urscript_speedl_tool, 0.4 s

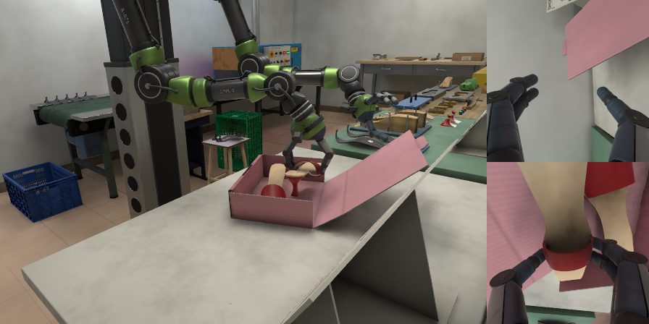R 163 331 851, 3 100 7, -91 0 41, 60, tips 0 -38 144, 12 40 146, -12 38 146. L 400 226 932, 23 11 -97, -2 99 11, 90, tips 0 54 145, 12 -53 147, -12 -53 147. Base. Camera 1213, -1 34 94, 100 4 0

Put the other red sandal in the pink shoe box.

speedl(in_tool([0.006, 0.004, 0.082, 0.00, 0.00, 0.00]), a=5) # right
rq_move(164) # right
set_thumb([0.000, 0.000, 0.000]) # right
set_index([0.000, 0.000, 0.000]) # right
set_middle([0.000, 0.000, 0.000]) # right
speedl(in_tool([0.000, 0.000, 0.000, 0.00, 0.00, 0.00]), a=5) # left
rq_move(72) # left
set_thumb([0.000, 0.000, 0.000]) # left
set_index([0.000, 0.000, 0.000]) # left
set_middle([0.000, 0.000, 0.000]) # left
set_base([0.000, 0.000, 0.000])
